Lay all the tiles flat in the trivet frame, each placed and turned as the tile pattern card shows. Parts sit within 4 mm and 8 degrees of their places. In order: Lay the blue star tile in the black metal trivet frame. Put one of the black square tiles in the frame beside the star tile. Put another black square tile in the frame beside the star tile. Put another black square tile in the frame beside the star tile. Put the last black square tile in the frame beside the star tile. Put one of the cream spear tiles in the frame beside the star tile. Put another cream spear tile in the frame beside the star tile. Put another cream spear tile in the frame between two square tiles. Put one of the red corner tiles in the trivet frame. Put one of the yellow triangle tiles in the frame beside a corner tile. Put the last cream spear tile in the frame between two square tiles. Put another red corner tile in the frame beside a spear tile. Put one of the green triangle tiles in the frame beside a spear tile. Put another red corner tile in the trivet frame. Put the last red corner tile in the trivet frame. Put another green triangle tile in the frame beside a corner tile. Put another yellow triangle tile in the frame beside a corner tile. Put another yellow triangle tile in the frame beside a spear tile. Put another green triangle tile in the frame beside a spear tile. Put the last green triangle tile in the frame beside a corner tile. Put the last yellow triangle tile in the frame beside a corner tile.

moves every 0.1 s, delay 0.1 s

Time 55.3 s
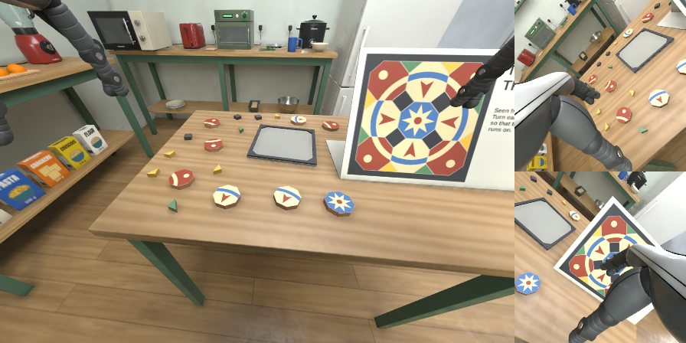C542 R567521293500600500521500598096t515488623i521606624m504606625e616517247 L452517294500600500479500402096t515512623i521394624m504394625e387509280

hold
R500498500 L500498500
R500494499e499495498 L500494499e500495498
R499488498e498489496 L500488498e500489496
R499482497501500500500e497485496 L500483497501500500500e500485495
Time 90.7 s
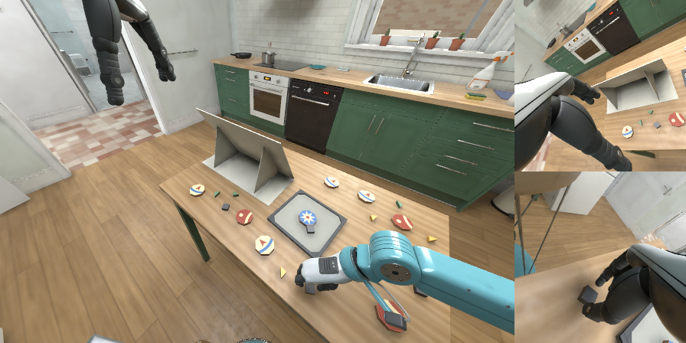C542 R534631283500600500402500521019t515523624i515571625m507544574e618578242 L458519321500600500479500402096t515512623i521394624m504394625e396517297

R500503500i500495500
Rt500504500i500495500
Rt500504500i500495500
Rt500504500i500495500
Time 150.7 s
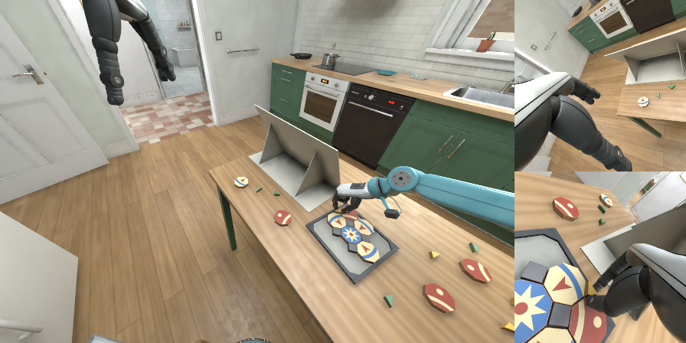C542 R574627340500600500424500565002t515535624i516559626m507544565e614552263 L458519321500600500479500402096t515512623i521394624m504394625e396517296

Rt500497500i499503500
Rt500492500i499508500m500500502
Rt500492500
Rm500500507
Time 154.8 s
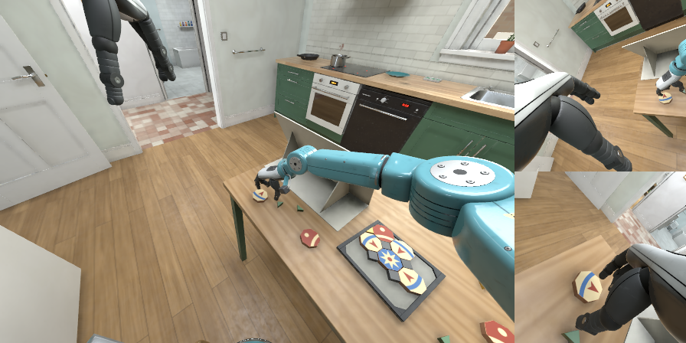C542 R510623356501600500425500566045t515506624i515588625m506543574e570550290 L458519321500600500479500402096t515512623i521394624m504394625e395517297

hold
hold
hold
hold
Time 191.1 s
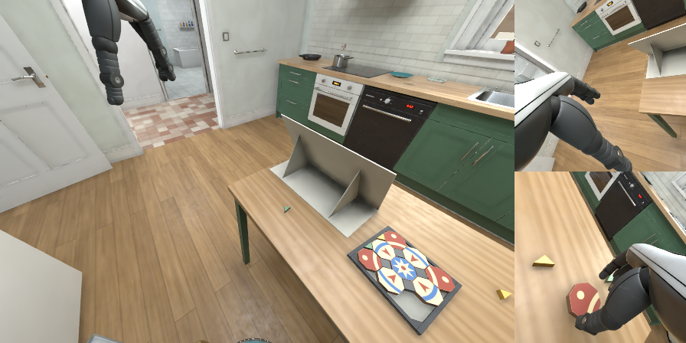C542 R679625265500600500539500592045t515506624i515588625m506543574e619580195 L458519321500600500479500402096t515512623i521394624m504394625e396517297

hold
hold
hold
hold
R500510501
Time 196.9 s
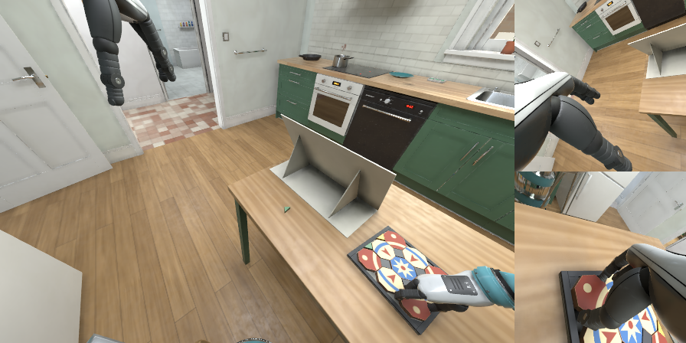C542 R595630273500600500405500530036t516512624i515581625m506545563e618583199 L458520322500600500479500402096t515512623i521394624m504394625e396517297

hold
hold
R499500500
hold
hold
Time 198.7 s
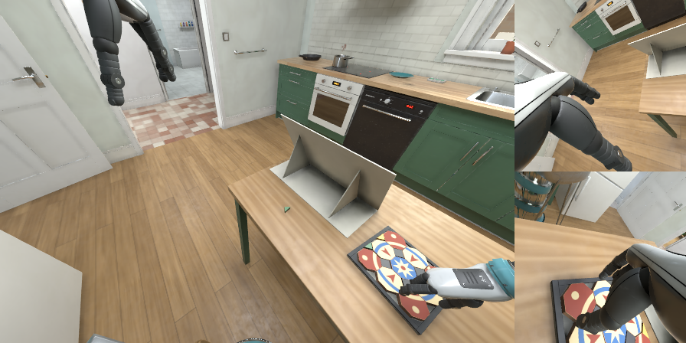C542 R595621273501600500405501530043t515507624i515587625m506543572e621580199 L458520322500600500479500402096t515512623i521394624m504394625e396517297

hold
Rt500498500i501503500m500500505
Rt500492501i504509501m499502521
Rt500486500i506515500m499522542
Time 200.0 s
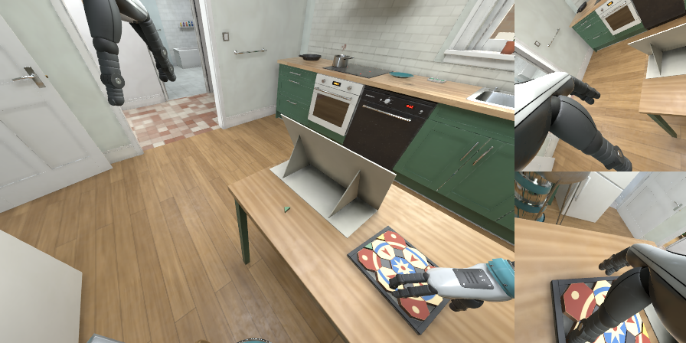C542 R595621273501600500405501530096t515488623i524604625m506606625e621580199 L458520322500600500479500402096t515512623i521394624m504394625e396517297

R515502481501508500500t500515501i500488500m500488500
R523505469501514501500t500511500i500490500m500489500
R529508460500517500500t500509500i500491500m500488500
R527509463499516499500t500511500i500489500m500488500
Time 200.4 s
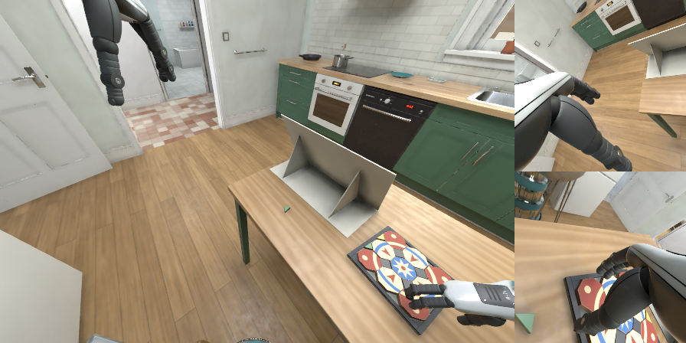C542 R602622263499600501410499545073t515504625i524591626m506593625e613582183 L458520322500600500479500402096t515512623i521394624m504394625e396517297

R520508473499512499500t500512500i500490500m500488500
R512506484499507500500t500510500i500490500m500488500
R506504491499503500500t500509500i500489500m500488500
Rt500509500i500487500m500488500
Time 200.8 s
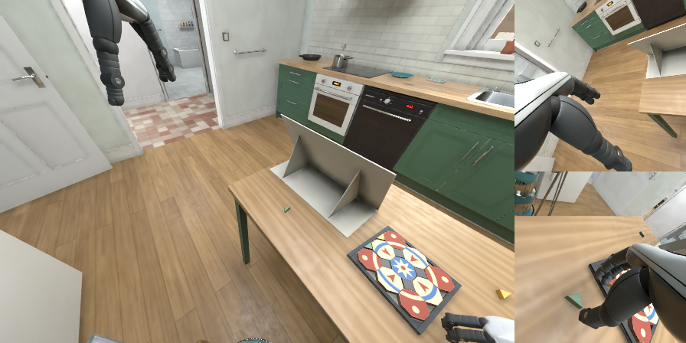C542 R609625252500600500418500558046t515517625i524578626m506577626e607583175 L458520322500600500479500402096t515512623i521394624m504394625e396517297

R501501499500501500500t500510500i500488500m500489500
Rt500504500m500494500
R500500500t500505499m500496499
Ri500498499m500498499
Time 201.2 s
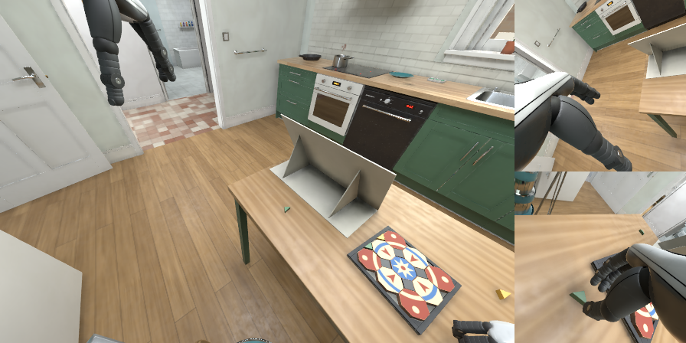C542 R610626252500600500419500558024t515526625i524565626m506566626e606584175 L458520322500600500479500402096t515512623i521394624m504394625e396517297

Rt501507499i500496499m500496499
R500500501t500499500i500500499m500500501
Rt500503500i500499500m500499500
Rt500499500i500502500m500501500
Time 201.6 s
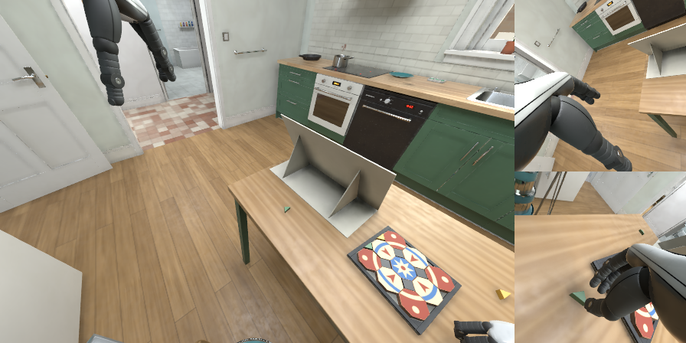C542 R610626252500600500419500558018t515530624i524562625m506563625e606583175 L458520322500600500479500402096t515512623i521394624m504394625e396517297

Rm500501500
hold
hold
R497508497
R495516494
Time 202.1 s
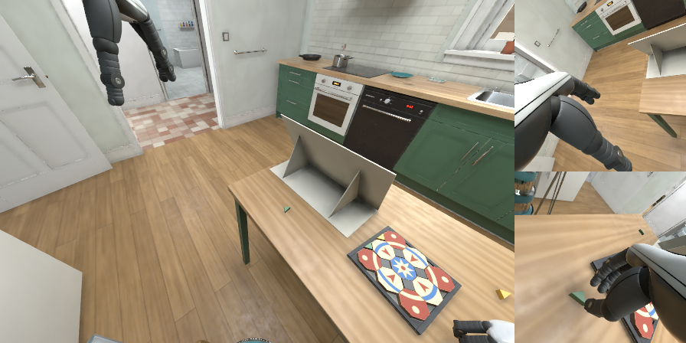C542 R609627251500600500419500558020t515530624i524564625m506564625e606584175 L458520322500600500479500402096t515512623i521394624m504394625e396517296

R497516495
R499510498500499499500t500502500i500499500m500497500
R500506500t500504500i500496500m500495500
R500503500500500500500m500495500
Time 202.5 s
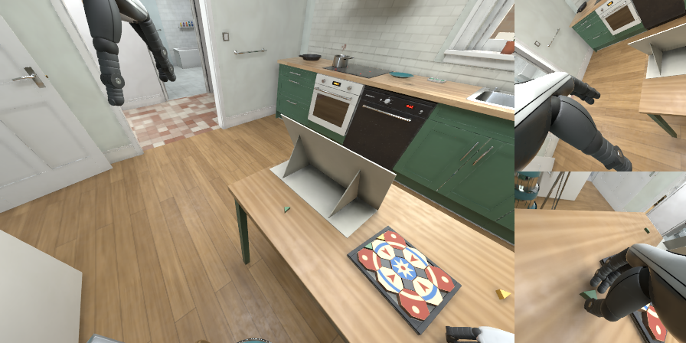C542 R608632250501600500418500558016t515531624i524563625m506562625e604585174 L458520322500600500479500402096t515512623i521394624m504394625e396517297

Rt500503500i500496500m500495500
Rt500503500i500496500m500495500
Rt500503500i500496500m500495500
Rt500499500i500496500m500495499
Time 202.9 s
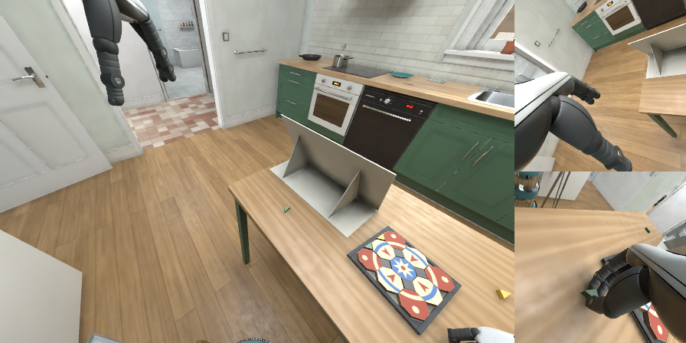C542 R608632250500600500419500558008t515534624i524558625m506556626e604585174 L458520322500600500479500402096t515512623i521394624m504394625e396517297

R500497500t499500500i499500500m500499499
R500493500t500505499i499499500m500498499
R500487500t501511497i499498499m500498498
R501481502500501500500t501512496i500496498m500496498
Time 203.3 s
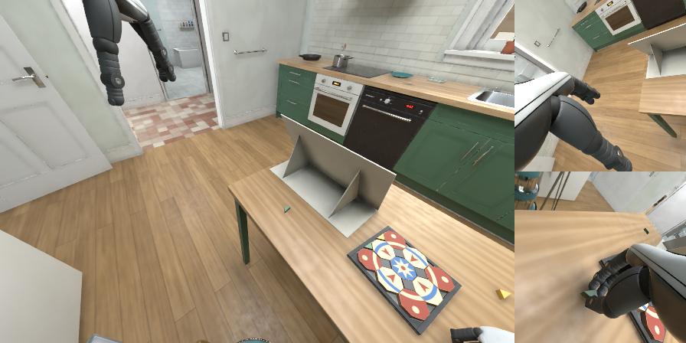C542 R608629250500600500419500558007t515535624i523557625m507555625e604584174 L458520322500600500479500402096t515512623i521394624m504394625e396517297

R504479512500506500500t501510497
R508482525500513500500i499495498m499494498
R514488541500521500500
R517495552500527500500
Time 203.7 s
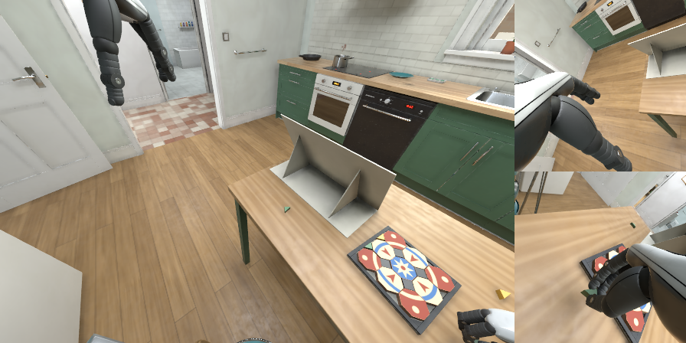C542 R612622260500600500430500572005t516536624i524557625m506555625e609584179 L458520322500600500479500402096t515512623i521394624m504394625e396517297

R515502547500524500500
R511507535501518500500
R508509521501512500500
R505508511501506500500
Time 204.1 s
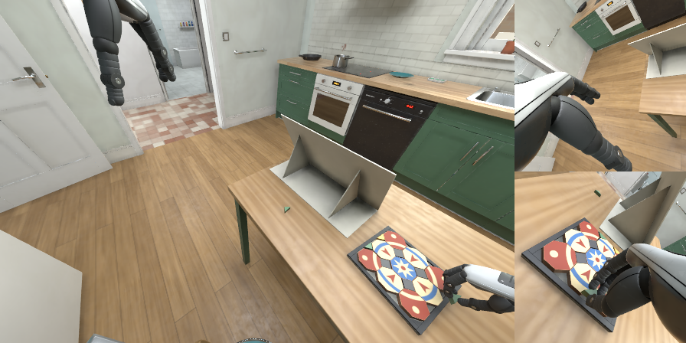C542 R617624276500600499453500588005t516536624i524557625m506554625e614585188 L458520322500600500479500402096t515512623i521394624m504394625e396517297

R502505505501502499500
hold
hold
hold
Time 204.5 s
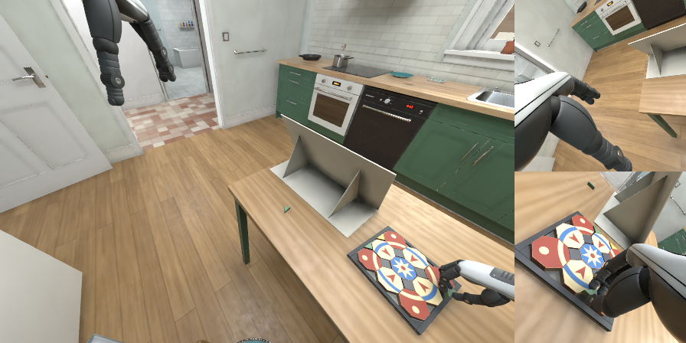C542 R618625277501600500454500589005t516536624i524557625m506554625e613585189 L458520322500600500479500402096t515512623i521394624m504394625e396517297

R500501499t499508497m500496498
R500503499t499507498i499496499m500497498
R500505499t499506499i500497500m500497499
R500506499t499505499
R500506500500499500500m500497499
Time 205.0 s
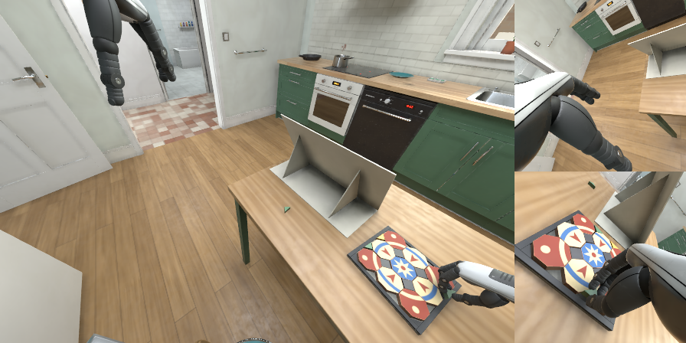C542 R618626277501600500454500589006t515535624i524557625m506555625e613586188 L458520322500600500479500402096t515512623i521394624m504394625e396517297

R500504501i499498499
R499501503
R499500502t500505499m500498499
Rt500504499
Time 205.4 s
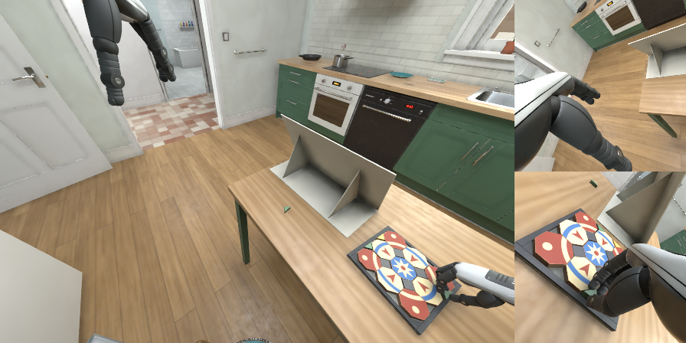C542 R618628277501600500454500589006t515535624i524557625m506555626e613586189 L458520322500600500479500402096t515512623i521394624m504394625e396517297

hold
hold
Rt500502499i500499499m500499499
R500499500t500501500i500501500m500500501
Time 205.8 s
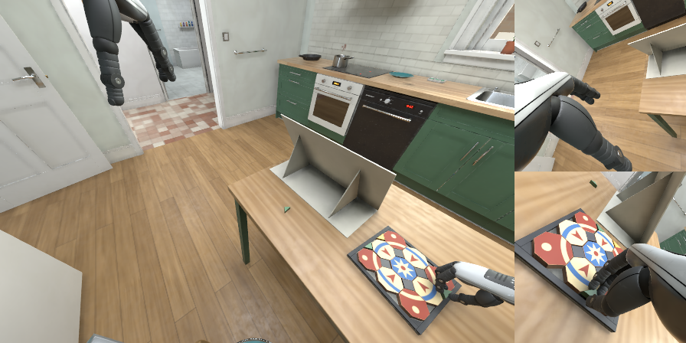C542 R618628277501600500454500589007t515535624i524557625m506555626e613586189 L458520322500600500479500402096t515512623i521394624m504394625e396517297

R500497500t500499500m500501500
R500493500t500498500i500502500m500502500
R500489500t500497500i500502500m500502499
R502486500t500501500i500499500m500500499
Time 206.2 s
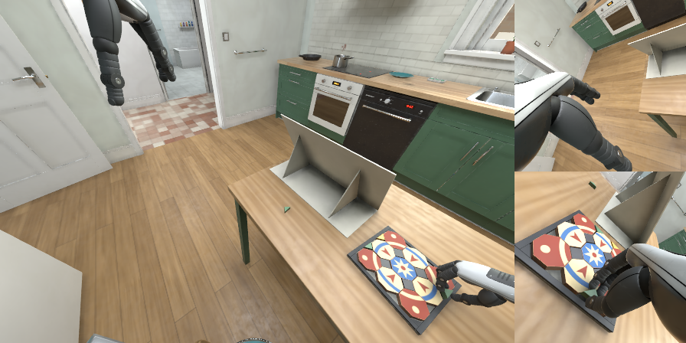C542 R618626277501600500454500589010t515533625i524559625m506557626e613586189 L458520322500600500479500402096t515512623i521394624m504394625e396517297

R510488500500501500500t500496500i500505500m500507500
R521491501500502501500t500497500
R534495501500504501500m500506500
R544498501500504500500
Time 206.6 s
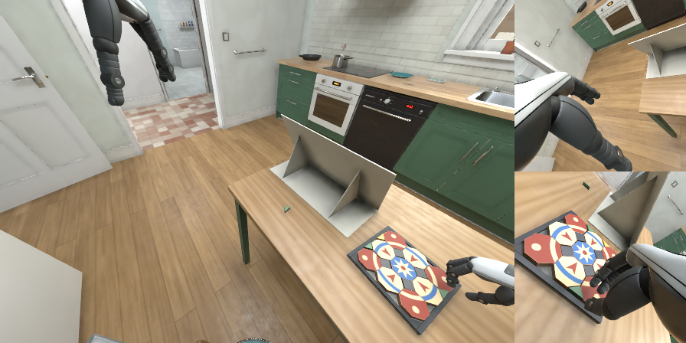C542 R626621277500600500456500590019t515530625i524564625m506564625e616583191 L458520322500600500479500402096t515512623i521394624m504394625e396517297

R550500501500505499500
R552501501500505499500
R550504501500505500500
R547507501499505500500
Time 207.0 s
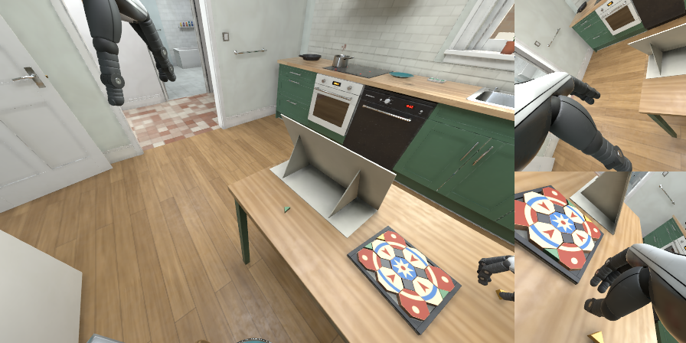C542 R647622277499600501463499593020t515529625i524564625m506564625e621579197 L458520322500600500479500402096t515512623i521394624m504394625e396517297

R538508501499504499500
R527507501500503499500
R516506500
R509505500500501499500
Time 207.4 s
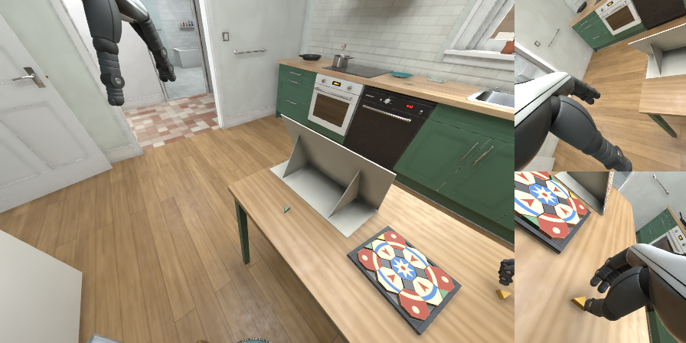C542 R660624277499600500467500594020t515529625i524564625m506564625e623576204 L458520322500600500479500402096t515512623i521394624m504394625e396517297

hold
R501501501
hold
hold
R496509499
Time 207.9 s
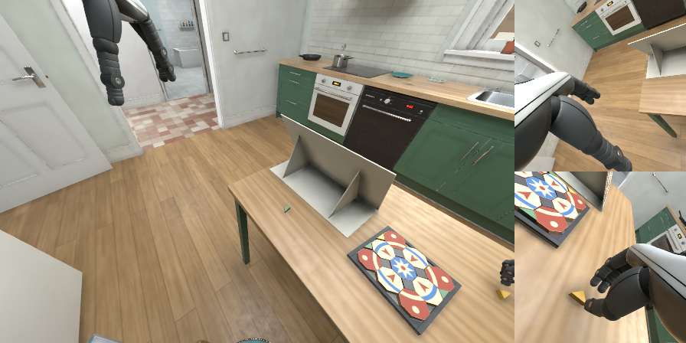C542 R661625277500600500467500594020t515529625i524564625m506564625e624577204 L458520322500600500479500402096t515512623i521394624m504394625e396517297

R493517498
R495516498500499500500
R498510500t500504500i500498500m500497500
R499506500t500506500i500496500m500495500
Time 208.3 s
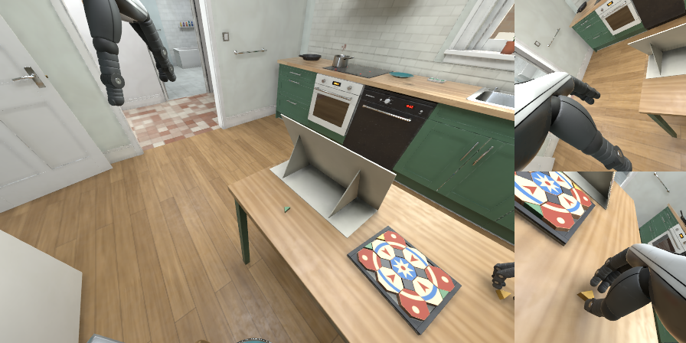C542 R659631277500600500467500594020t515530625i524564625m506564625e622579204 L458520322500600500479500402096t515512623i521394624m504394625e396517297

R500503500t500506500i500496500m500495500
Rt500505500i500495500m500495500
Rt500505500i500495500m500495500
Rt500501500i500495500m500495500
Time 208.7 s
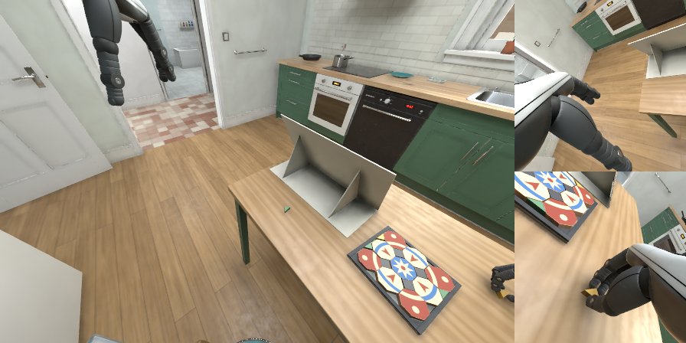C542 R659632277500600500466500594008t515536625i524559625m506558626e622580204 L458520322500600500479500402096t515512623i521394624m504394625e396517297

Rt500503498i500499499m500499499
R500501500t501508497i499498499m500498498
Rt502513496i499497499m500497498
Ri499496499
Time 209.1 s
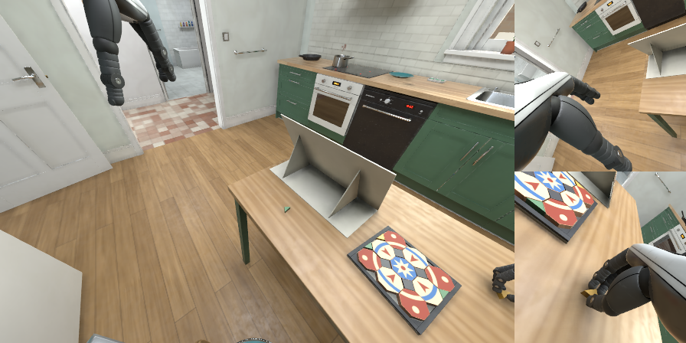C542 R659632277500600500466500594006t515537624i524558625m507557625e622580204 L458520322500600500479500402096t515512623i521394624m504394625e396517297

R500499500t501510497i499495498m499495498
R500497500
R500494500
R500487500
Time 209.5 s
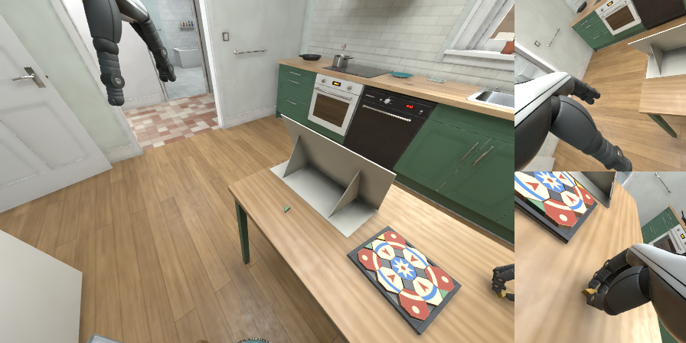C542 R659631277500600500467500594005t515538624i524558625m506557625e622579204 L458520322500600500479500402096t515512623i521394624m504394625e396517297

R498481499
R487481498
R474484497500498500500
R458487494500497500500
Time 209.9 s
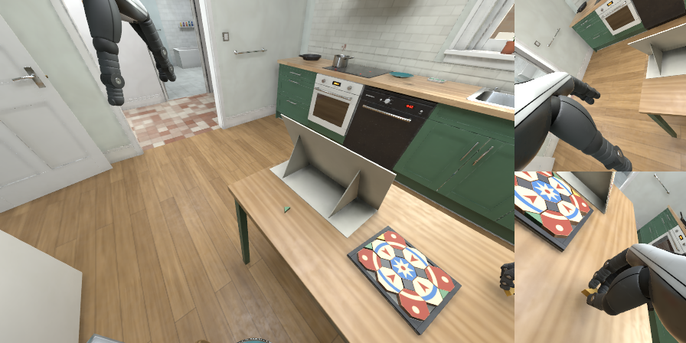C542 R655624276500600500466500594005t515538624i524558625m506557625e622578199 L458520322500600500479500402096t515512623i521394624m504394625e396517297

R446490492500496501500
R438495491500496501500
R435498491500495501500
R435502491500495501500
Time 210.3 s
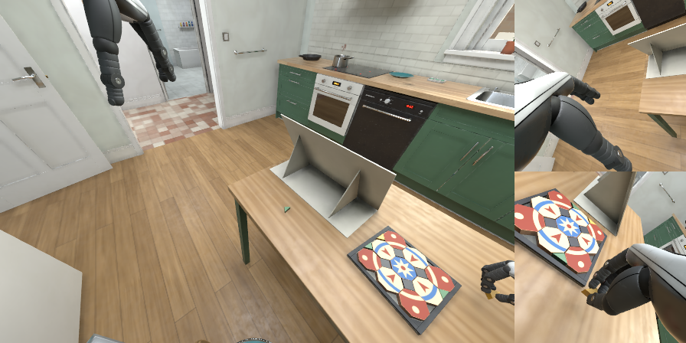C542 R632620274501600500461500592005t515538624i524558625m506557625e614583188 L458520322500600500479500402096t515512623i521394624m504394625e396517297

R440505491500496501500
R452508492500497501500
R465509494500497501500
R478509497
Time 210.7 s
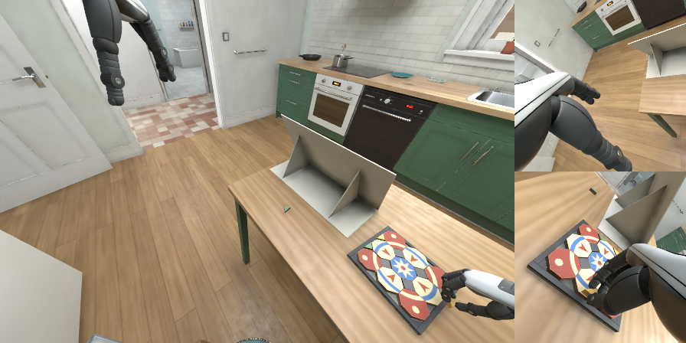C542 R609623270501600500456500590005t515538624i524558625m506557625e608587181 L458520322500600500479500402096t515512623i521394624m504394625e396517297

R489508499
R496505500
R499502500500499500500
hold
